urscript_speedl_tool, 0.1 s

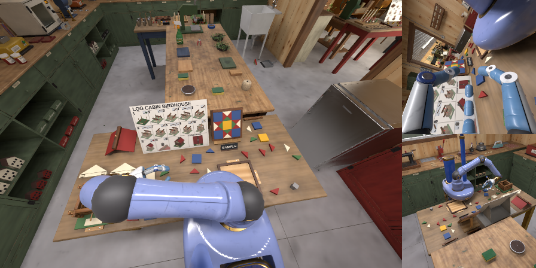R -157 598 207, 94 20 29, -19 98 -6, 41, tips 0 -28 146, 24 14 147, -25 14 147. Base. Head -8 55. Camera 769, 0 82 57, 100 0 0

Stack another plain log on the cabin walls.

speedl(in_tool([0.005, -0.034, 0.273, -0.32, 1.42, 0.40]), a=5)
rq_move(182)
set_thumb([0.000, 0.000, 0.000])
set_index([0.000, 0.000, 0.000])
set_middle([0.000, 0.000, 0.000])
set_base([0.000, 0.000, 0.00])
set_head([0.00, 0.00])
